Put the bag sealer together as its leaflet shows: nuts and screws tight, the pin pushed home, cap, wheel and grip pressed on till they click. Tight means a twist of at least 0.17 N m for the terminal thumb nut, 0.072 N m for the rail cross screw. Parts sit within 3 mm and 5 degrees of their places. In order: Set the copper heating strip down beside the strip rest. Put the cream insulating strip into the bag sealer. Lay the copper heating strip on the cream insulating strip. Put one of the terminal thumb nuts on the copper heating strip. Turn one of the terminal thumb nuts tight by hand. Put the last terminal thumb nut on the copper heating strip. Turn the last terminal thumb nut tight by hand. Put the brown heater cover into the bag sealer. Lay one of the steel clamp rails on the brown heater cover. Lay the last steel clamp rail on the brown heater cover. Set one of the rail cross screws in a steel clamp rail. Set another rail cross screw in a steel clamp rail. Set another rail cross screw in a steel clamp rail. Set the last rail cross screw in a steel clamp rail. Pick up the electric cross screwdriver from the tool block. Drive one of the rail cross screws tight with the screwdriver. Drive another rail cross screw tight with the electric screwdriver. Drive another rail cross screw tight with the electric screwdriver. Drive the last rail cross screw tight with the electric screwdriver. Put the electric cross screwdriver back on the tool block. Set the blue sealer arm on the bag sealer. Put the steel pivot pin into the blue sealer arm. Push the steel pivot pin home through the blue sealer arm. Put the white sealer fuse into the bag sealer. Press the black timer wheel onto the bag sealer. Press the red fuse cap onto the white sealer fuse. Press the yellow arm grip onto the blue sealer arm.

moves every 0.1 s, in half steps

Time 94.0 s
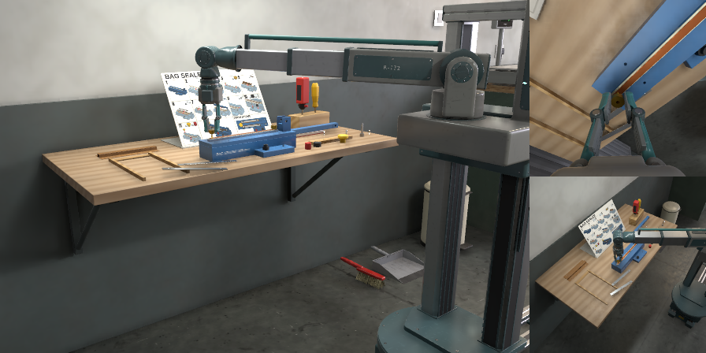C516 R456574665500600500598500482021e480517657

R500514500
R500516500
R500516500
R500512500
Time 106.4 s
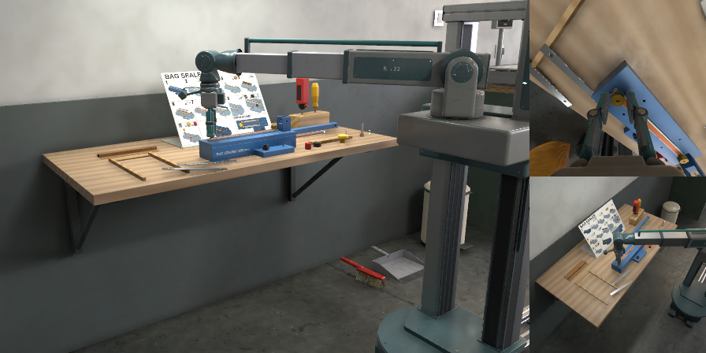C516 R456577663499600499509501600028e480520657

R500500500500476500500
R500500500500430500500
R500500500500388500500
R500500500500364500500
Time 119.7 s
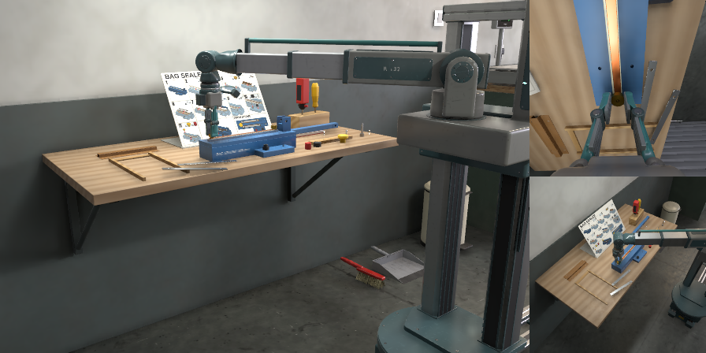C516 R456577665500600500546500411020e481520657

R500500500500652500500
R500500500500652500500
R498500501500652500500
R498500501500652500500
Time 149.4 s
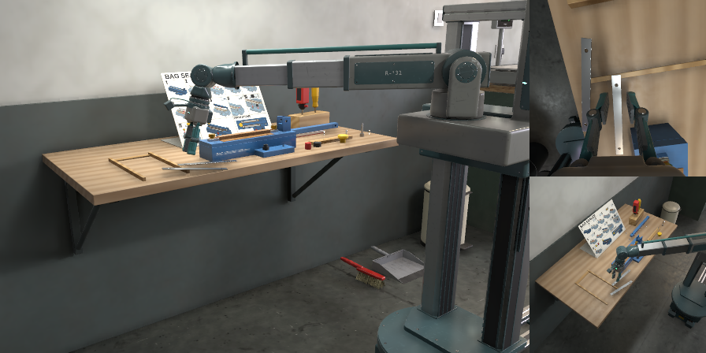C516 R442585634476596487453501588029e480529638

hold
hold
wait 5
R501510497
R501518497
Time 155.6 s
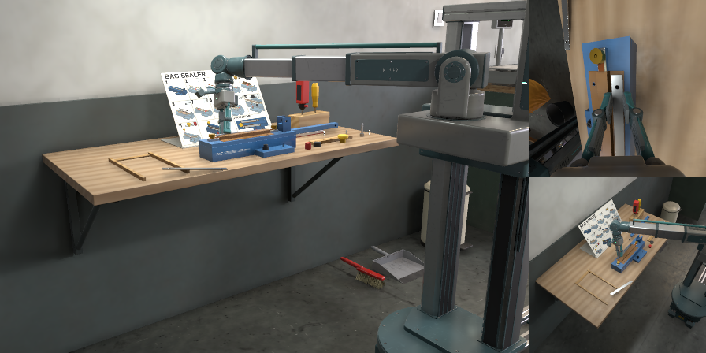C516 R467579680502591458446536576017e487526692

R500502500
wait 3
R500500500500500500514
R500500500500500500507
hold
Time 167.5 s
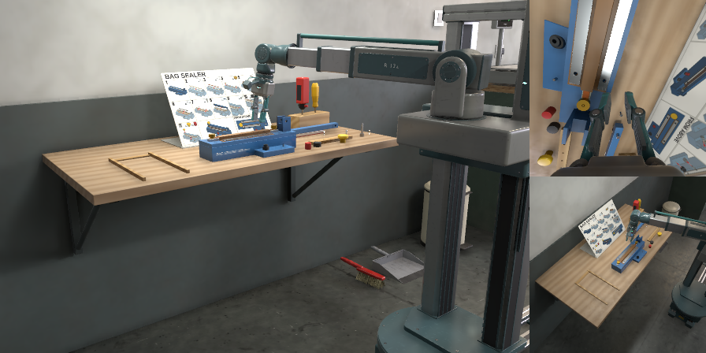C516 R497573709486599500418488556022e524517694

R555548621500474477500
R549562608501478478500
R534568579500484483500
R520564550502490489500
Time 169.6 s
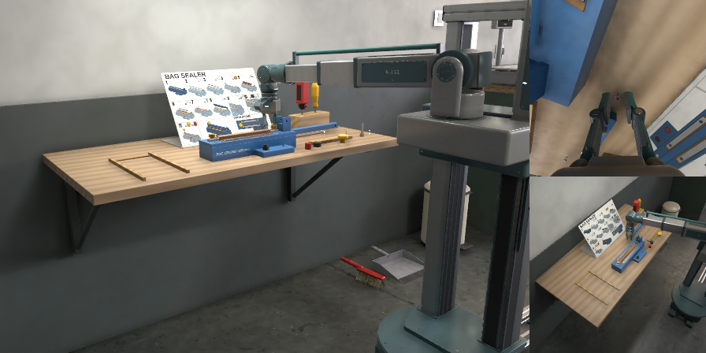C516 R506593729500600500410500543022e524533713

R500508500
hold
R500502500500498500478
hold
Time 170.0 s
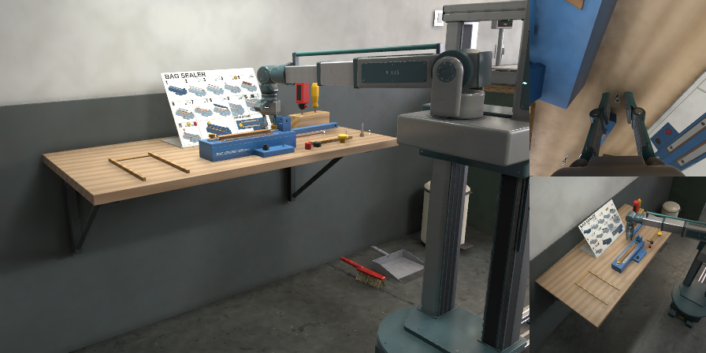C516 R506593729500600500410500543020e524534713

hold
hold
hold
hold
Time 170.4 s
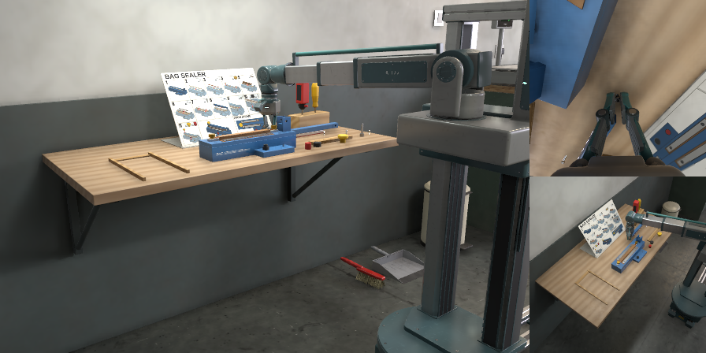C516 R506593729500600500409500542008e524534713

hold
hold
R499476498
R493450492500496500500
R477426472500484500500
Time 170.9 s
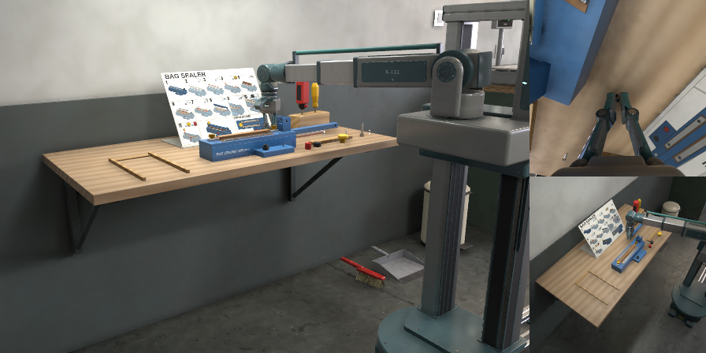C516 R506590729500600500409500542008e523532712

R457416449500470500500
R443424429500460500500
R435438417498454501500
R431454412498452501500
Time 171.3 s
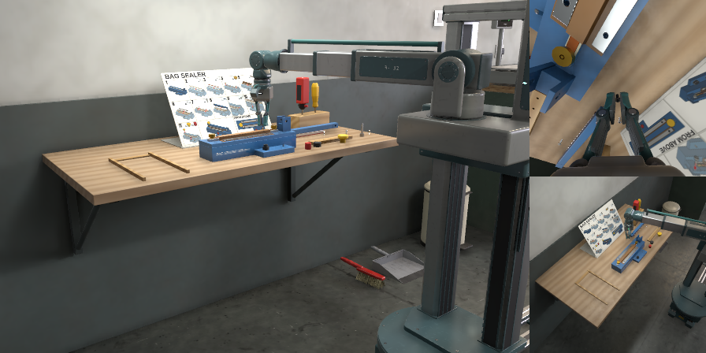C516 R498578720500600500403500524008e517521704

R428466411498450501500
R428476411500450500500
R428482411500450500500
R430486408500450500500
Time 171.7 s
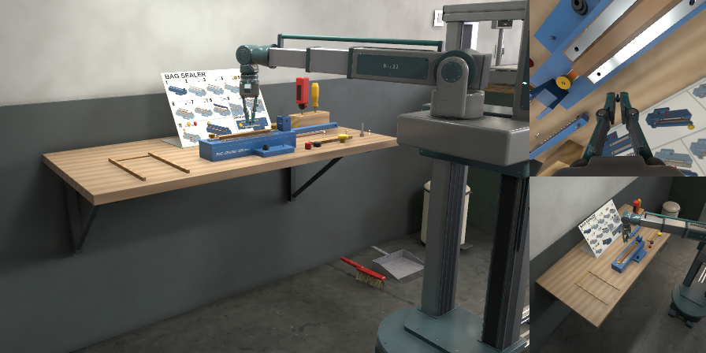C516 R486573706500600500400500496008e507517692

R431486406500450500500
R431490406500450500500
R431494406498450501500
R430500410498452501500
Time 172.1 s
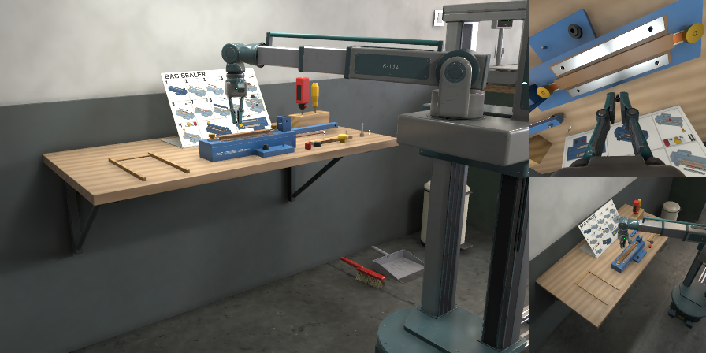C516 R475572691500600500405500469008e497515679

R432506414498454501500
R441510428500460500500
R454512442500468500500
R470514464500478500500
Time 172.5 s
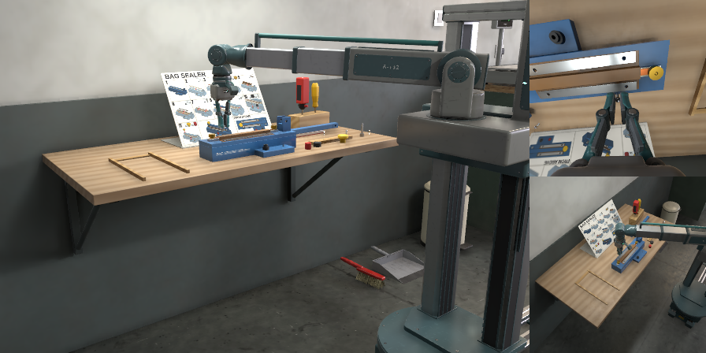C516 R465573679500600500415501448008e488516669

R483516481
R493514492500494500500
R497512497
hold
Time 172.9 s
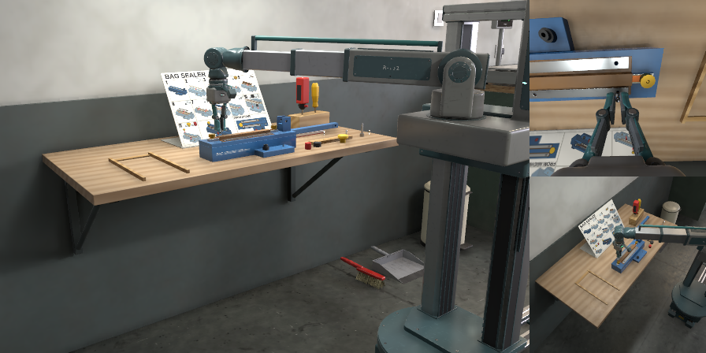C516 R463575677501600500418501443008e486518667

hold
R500502500
hold
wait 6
R500504500
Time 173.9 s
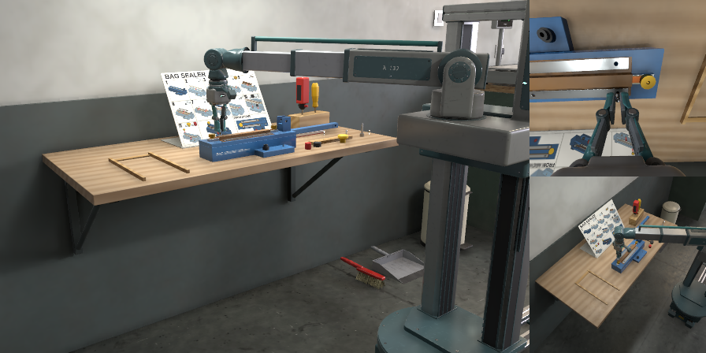C516 R463576677500600500418501443008e486519667

R500506500
R500508500
R500508500
R500510500
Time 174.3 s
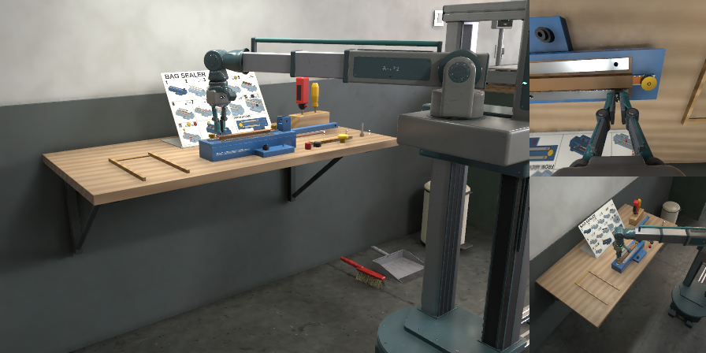C516 R463577677500600500418501443008e486520667

R500510500
R500510500
R502510499
R501510497
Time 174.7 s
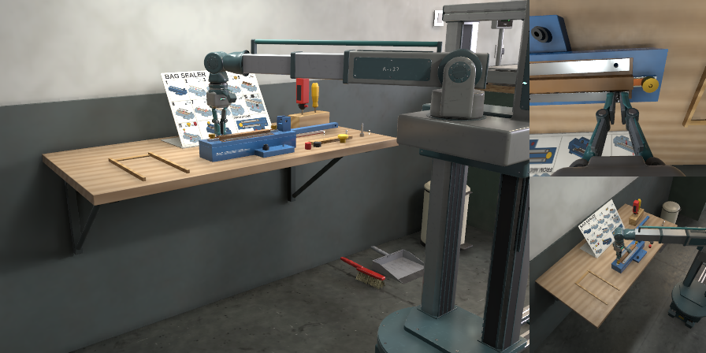C516 R463578677500600500418500443008e486521667

R499510498
hold
R500504500
hold
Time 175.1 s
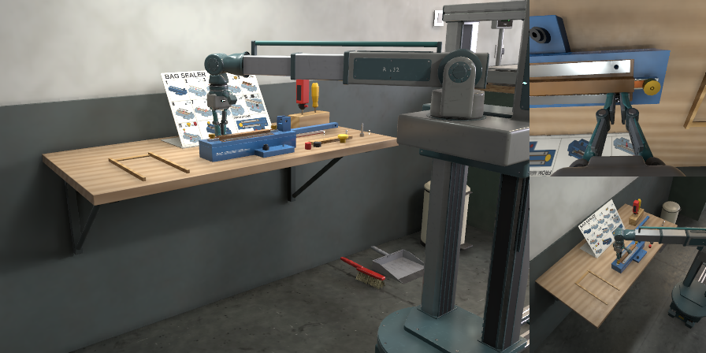C516 R463580676501600500418501443007e486522667

hold
R498500501498500501515
R498500501498500501509
hold
hold
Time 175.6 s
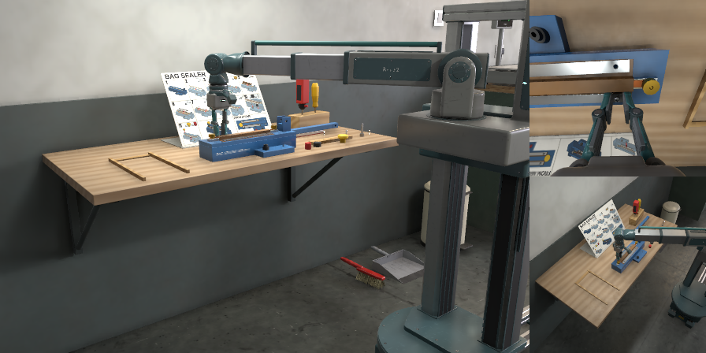C516 R463580676500600499418500443023e486522667

hold
hold
hold
hold
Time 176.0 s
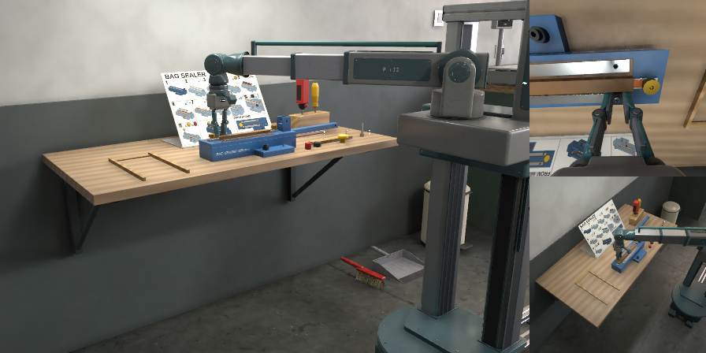C516 R463580676500600499418500443017e486522667

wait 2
R505482509500500500505
R512464523
R530462555
R547472585
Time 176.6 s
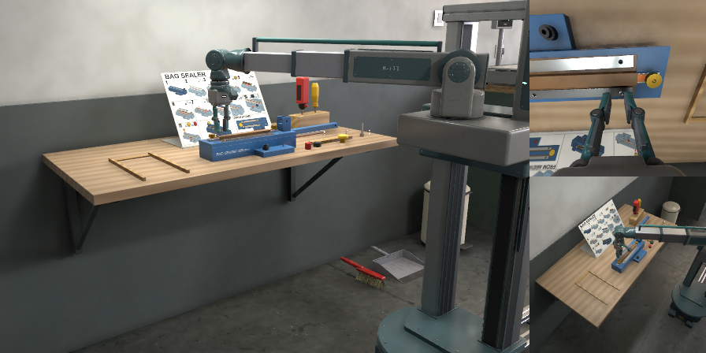C516 R465576680500600499418500443022e487519670

R559488608
R565494619
R570500622
R573504623502500499500
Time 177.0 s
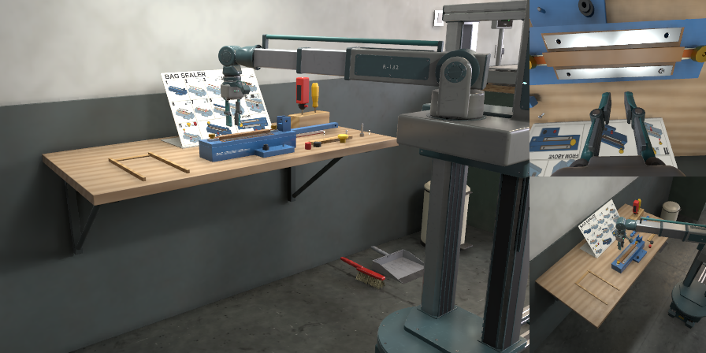C516 R475574697500600499418500443022e496518686

R575510622
R575514622
R573518623
R573520623
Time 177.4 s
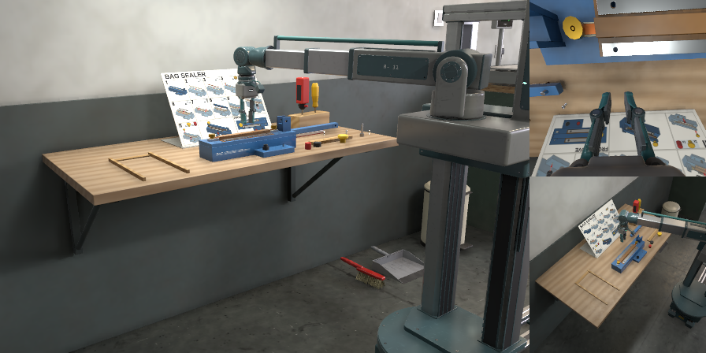C516 R487576717500600500418500443022e506519702

R571522623
R572526621
R570532620
R567538612
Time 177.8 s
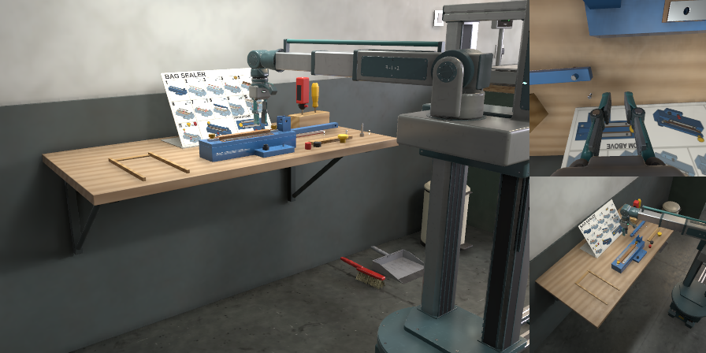C516 R498580737500600500418500443022e516523719

R553542592
R540542565
R523536536
R512526517
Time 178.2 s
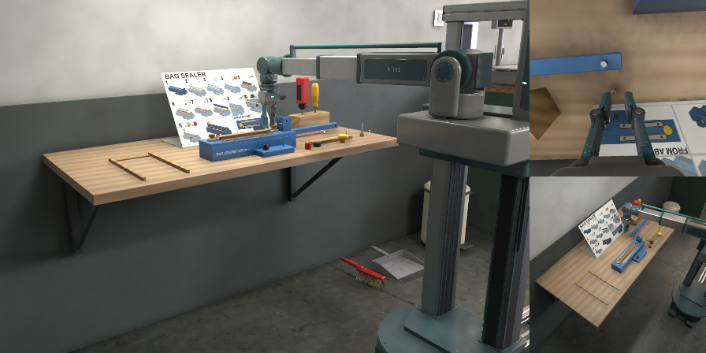C516 R505587749500600500418500443022e522528730

hold
hold
hold
hold
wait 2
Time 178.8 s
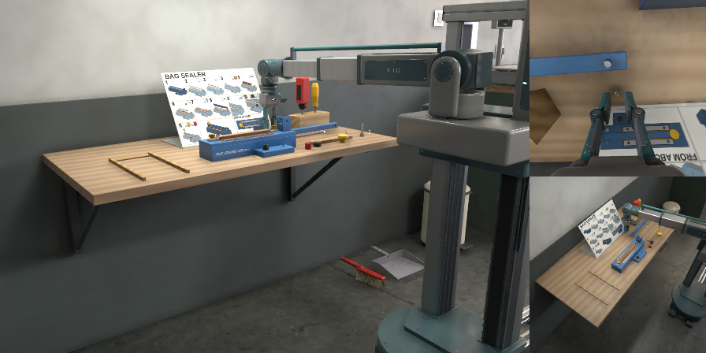C516 R506588750500600500418500443022e523530731

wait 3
R500506500
R502514499
R502522499
R502528499
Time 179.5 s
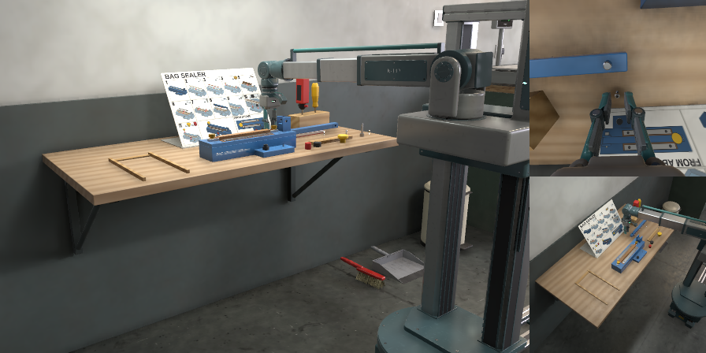C516 R506591749500600500418500443022e523531731

R500524500
R500518500
hold
hold
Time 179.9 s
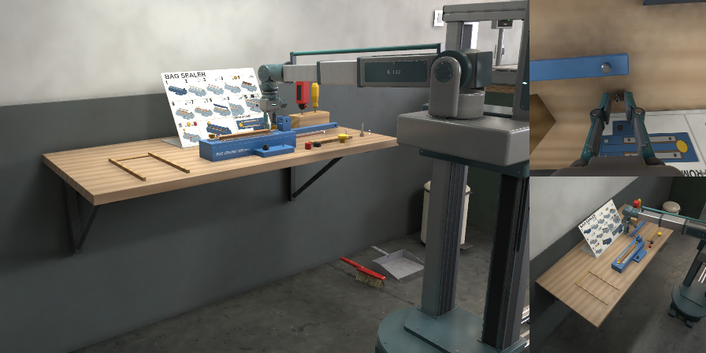C516 R506593749500600500418500443022e523534731

hold
R500500500500500500478
hold
hold
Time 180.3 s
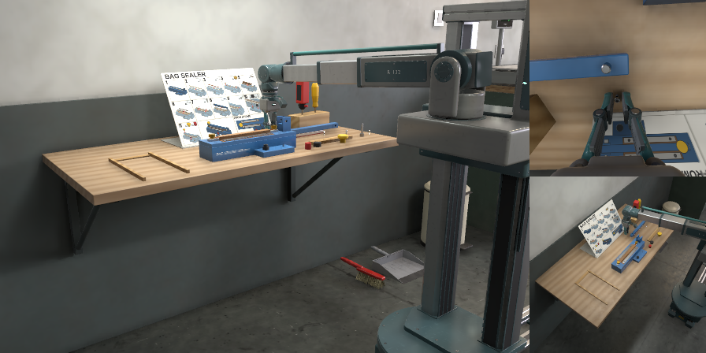C516 R506593749500600500418500443009e523534731

hold
hold
hold
hold
hold
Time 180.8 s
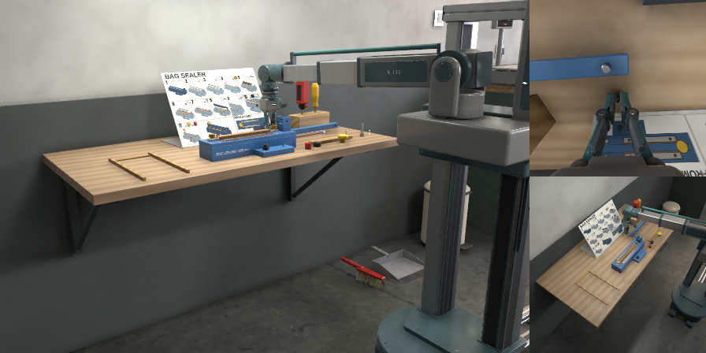C516 R506593749500600500418500443008e523534731

R498476494
R496450482
R491428450
R483420415
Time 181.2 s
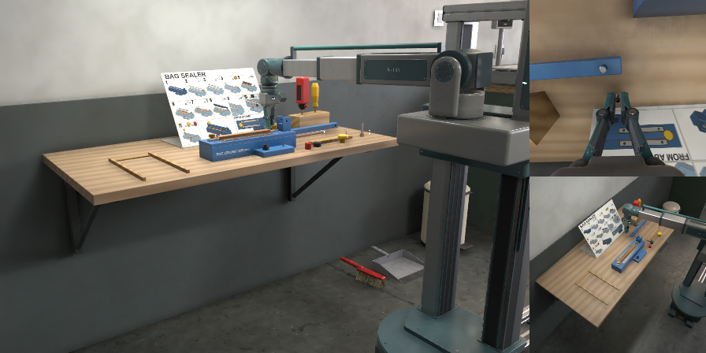C516 R505586745500600500418500443008e522529728

R479428385
R475436369
R473450361
R470458360
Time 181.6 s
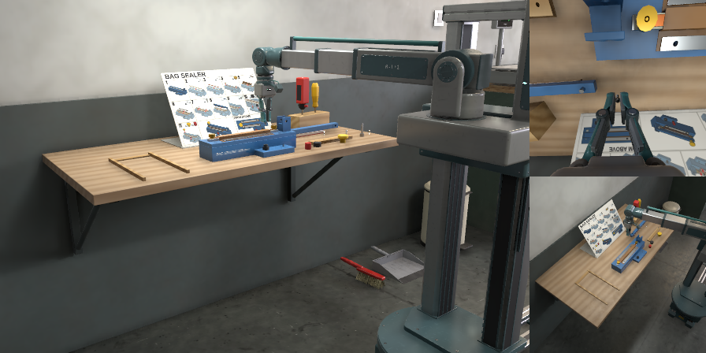C516 R501576725501600500418501443008e520520710

R471470362
R474478367
R480490388
R484500412
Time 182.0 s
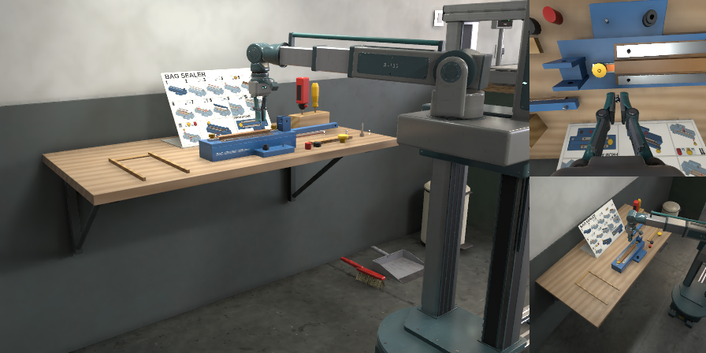C516 R497572706501600501418501443008e517516691

R490510446
R492516471
R496516489
R499514496
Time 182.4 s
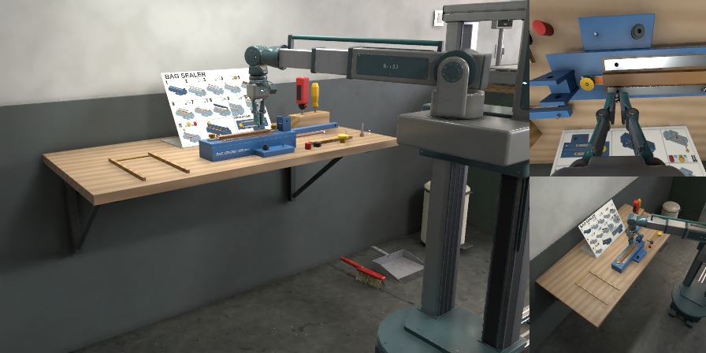C516 R496575699501600500418500443008e516518685

R500510500
hold
hold
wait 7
R499502498
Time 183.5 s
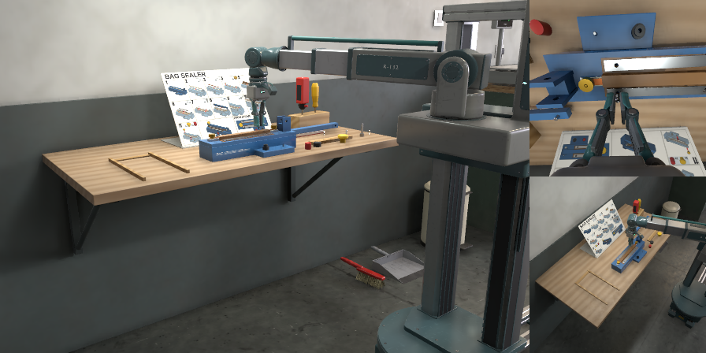C516 R496576699500600500418500443008e516519686

R499506498
R499510498
R500512500
R500512500
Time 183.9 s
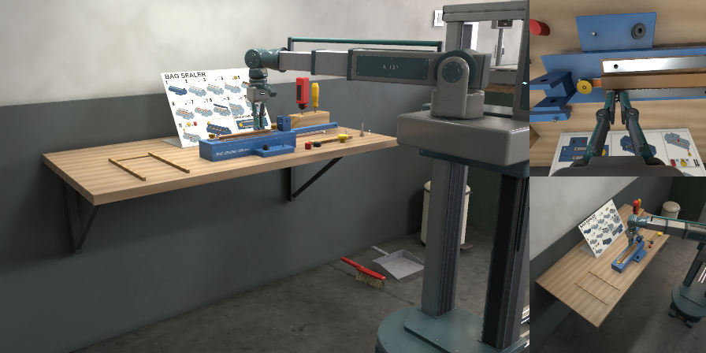C516 R496577699500600500418500443008e516520685

R500510500
R500510500
R500512500
R500512500
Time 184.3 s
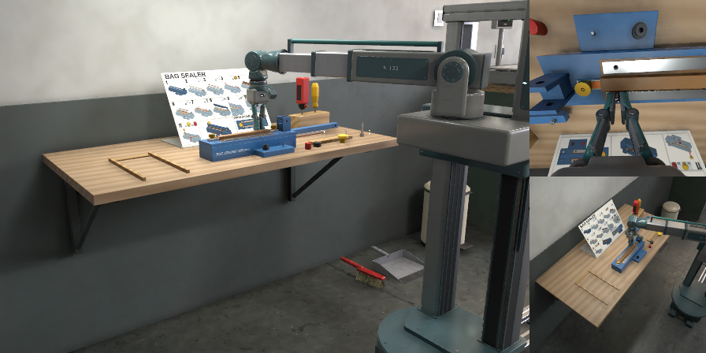C516 R496579699500600500418500443008e516522685

R500512500
R500508500
hold
hold
R497502499500500500514
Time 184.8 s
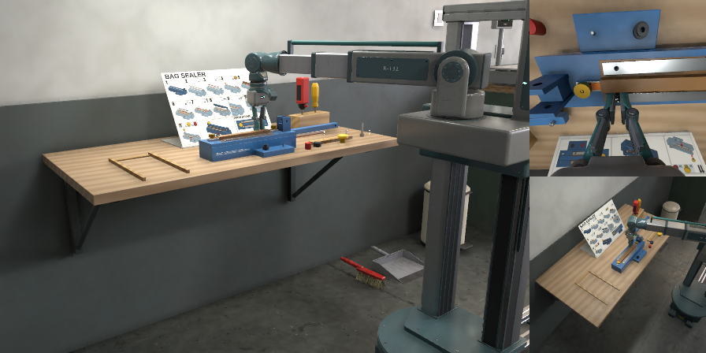C516 R496580699501600500418501443007e516523685

R497502499500500500509
hold
hold
hold
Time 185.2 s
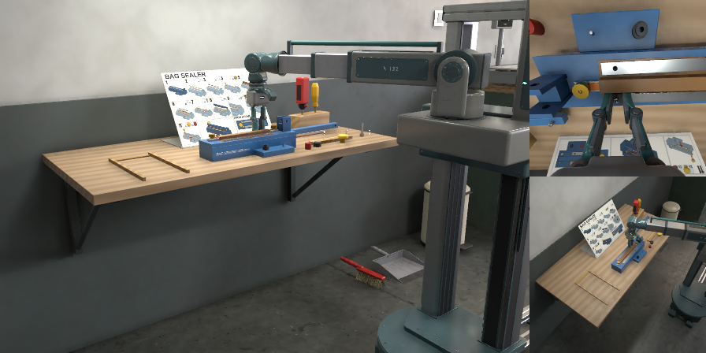C516 R496580699501600500418501443017e516523685

hold
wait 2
R505480507500500500505
R509462520
R520452550
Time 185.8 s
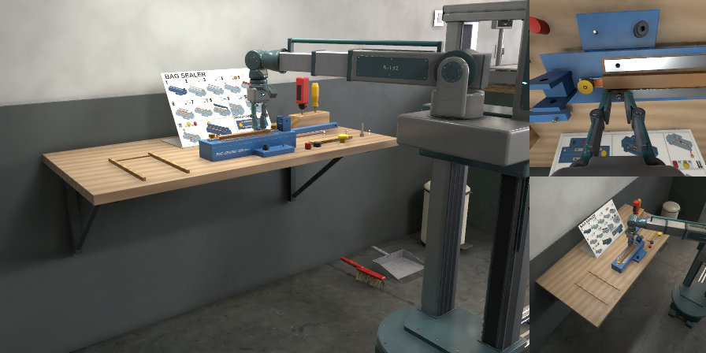C516 R496577701501600500418501443022e516521686

R531458582
R544474607
R554486619
R565498619
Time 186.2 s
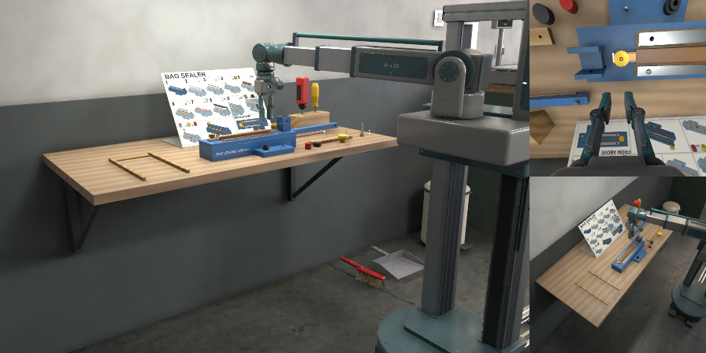C516 R503572717501600500418500443022e521516699

R575506616
R583512611
R590516606
R596518600
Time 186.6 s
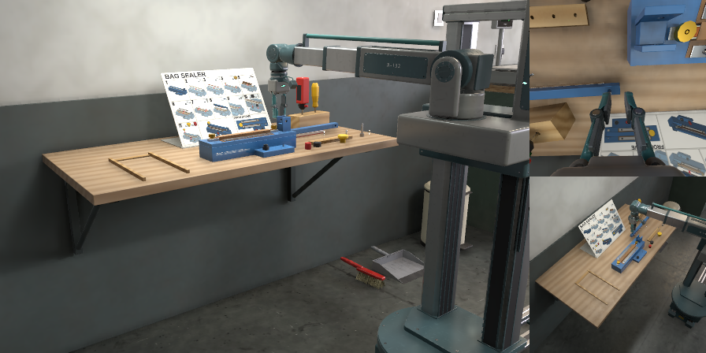C516 R517574735500600500418500443022e532517715

R603522593
R608524583
R613528575
R619532568
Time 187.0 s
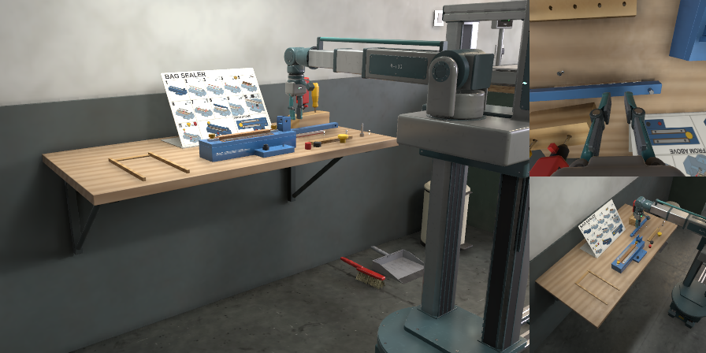C516 R534578748500600500418500443022e546521727

R624534563
R625536554
R619538543
R598538531
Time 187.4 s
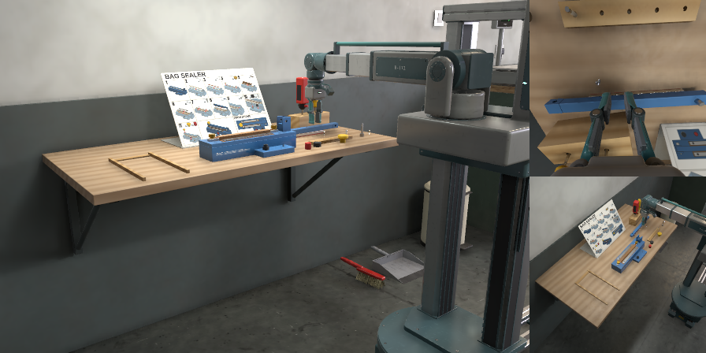C516 R554584757500600500418500443022e564526734

R573534521
R544526512
R524520507
hold
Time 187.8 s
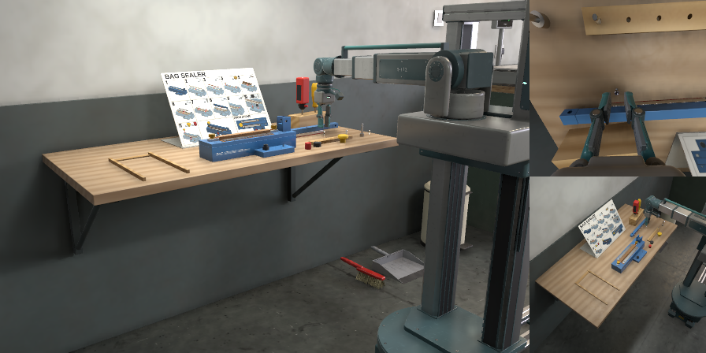C516 R561588759500600500418500443022e572530736

R503508501500500500500
R500502500
hold
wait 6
R500506500
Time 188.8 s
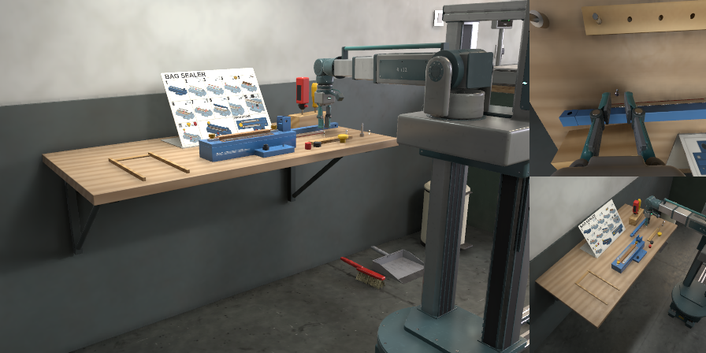C516 R561589759500600500418500443022e572530736

R501512502
R501520502
R501526502
R500524500
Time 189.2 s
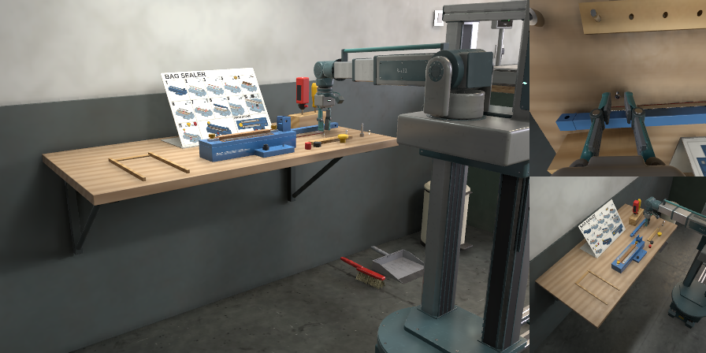C516 R561592759500600500418500443022e572532736

R500518500
hold
hold
hold
R500500500500500500478
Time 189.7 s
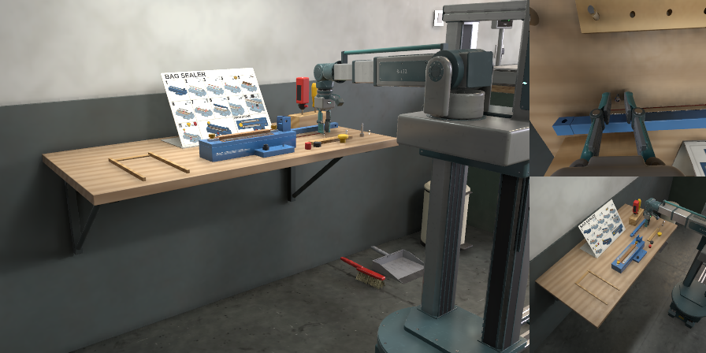C516 R561594759500600500418500443022e572534736

hold
hold
hold
hold
